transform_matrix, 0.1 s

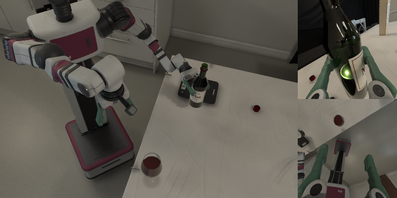R 528 3 562, 0 0 -100, 0 -100 0, 100. L 380 490 218, 100 -3 0, -3 -100 0, 74. Camera 990 -131 1317, -50 28 -82, 47 88 1
right matrix: 1.000 0.001 -0.001 0.528 0.001 -1.000 -0.001 0.003 -0.001 0.001 -1.000 0.562; gripper: 0.100
left matrix: -0.005 -0.033 0.999 0.380 -0.001 -0.999 -0.033 0.490 1.000 -0.001 0.005 0.218; gripper: 0.074

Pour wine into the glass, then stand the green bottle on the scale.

right matrix: 1.000 0.001 -0.001 0.528 0.001 -1.000 -0.002 0.003 -0.001 0.002 -1.000 0.562
left matrix: -0.004 0.063 0.998 0.359 -0.001 -0.998 0.063 0.513 1.000 -0.001 0.004 0.217; gripper: 0.060
